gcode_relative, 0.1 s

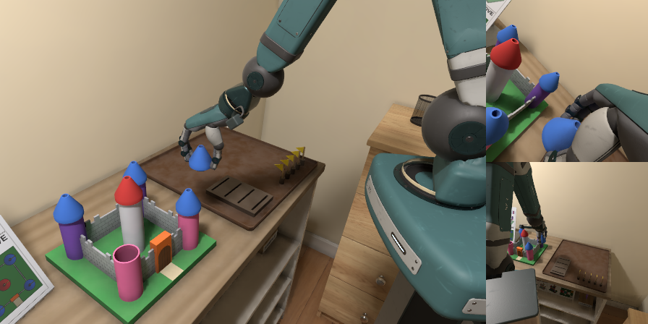R 468 -175 183, 1 0 -100, 90 -43 1, 47, tips 16 15 124, 22 77 126, 4 76 125. Base. Camera 402 454 557, -4 -86 -51, -100 -1 9

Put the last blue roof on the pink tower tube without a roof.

G91 G1 X11.7 Y26.2 Z8.5 A0.1 B-0.2 C3.3 S31.8
